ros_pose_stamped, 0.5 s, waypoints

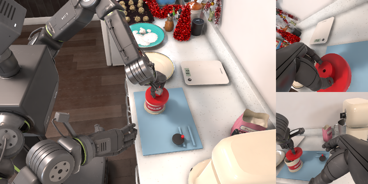R 381 -175 284, 6 76 -65, 100 -5 4, 81, tips 13 -10 103, 18 89 104, 3 90 105, -11 90 102, -24 88 86. L 521 53 161, -1 0 -100, -67 -75 1, 20, tips 14 -17 104, 12 -62 105, 5 -37 53, -9 -35 47, -18 -35 43. Base. Camera 439 -471 784, 1 64 -77, 100 -1 0
right_pose: {position: {x: 0.3812, y: -0.1750, z: 0.2842}, orientation: {x: -0.654, y: -0.631, z: -0.314, w: 0.276}}
right_gripper: {position: 0.0806}
right_thumb: {thumb_x: 0.0126, thumb_y: -0.0103, thumb_z: 0.1033}
right_index: {index_x: 0.0177, index_y: 0.0890, index_z: 0.1043}
right_middle: {middle_x: 0.0033, middle_y: 0.0895, middle_z: 0.1053}
right_ring: {ring_x: -0.0105, ring_y: 0.0899, ring_z: 0.1022}
right_little: {little_x: -0.0237, little_y: 0.0879, little_z: 0.0857}
left_pose: {position: {x: 0.5211, y: 0.0535, z: 0.1607}, orientation: {x: 0.934, y: -0.357, z: -0.002, w: 0.002}}
left_gripper: {position: 0.0203}
left_thumb: {thumb_x: 0.0139, thumb_y: -0.0170, thumb_z: 0.1042}
left_index: {index_x: 0.0117, index_y: -0.0624, index_z: 0.1051}
left_middle: {middle_x: 0.0054, middle_y: -0.0374, middle_z: 0.0527}
left_ring: {ring_x: -0.0087, ring_y: -0.0351, ring_z: 0.0471}
left_little: {little_x: -0.0182, little_y: -0.0348, little_z: 0.0431}
base: {forward: 0.0000, left: 0.0000, turn_left: 0.000}

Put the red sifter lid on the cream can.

right_pose: {position: {x: 0.3819, y: -0.1751, z: 0.2843}, orientation: {x: -0.654, y: -0.631, z: -0.314, w: 0.275}}
right_thumb: {thumb_x: 0.0125, thumb_y: -0.0103, thumb_z: 0.1033}
right_ring: {ring_x: -0.0106, ring_y: 0.0899, ring_z: 0.1022}
left_pose: {position: {x: 0.5236, y: 0.0974, z: 0.1627}, orientation: {x: 0.988, y: -0.155, z: -0.001, w: 0.001}}
left_gripper: {position: 0.0051}
left_thumb: {thumb_x: 0.0152, thumb_y: -0.0378, thumb_z: 0.0984}
left_index: {index_x: 0.0156, index_y: -0.0421, index_z: 0.1000}
left_middle: {middle_x: 0.0054, middle_y: -0.0369, middle_z: 0.0534}
left_ring: {ring_x: -0.0084, ring_y: -0.0348, ring_z: 0.0470}
left_little: {little_x: -0.0177, little_y: -0.0339, little_z: 0.0433}
base: {forward: 0.0000, left: -0.0003, turn_left: 0.000}
